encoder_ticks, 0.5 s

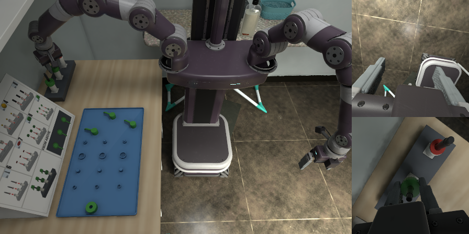R joints 89 43 17 64 -15 45 54, 30 -746 897, -19 -20 -96, -72 69 0, 34. L joints 26 39 33 78 1 31 -27, 451 371 777, 0 0 -100, 0 -100 0, 94. Torso joints 650. Base. Camera 839 -182 1633, -59 0 -81, -1 100 1
3064,2540,2236,2780,1875,2563,2665,34,2344,2487,2422,2933,2057,2398,1744,94,650,0,0,2048

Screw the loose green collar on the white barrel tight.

3050,2572,2222,2737,1845,2627,2851,45,2345,2487,2422,2933,2056,2398,1744,94,650,0,0,2048
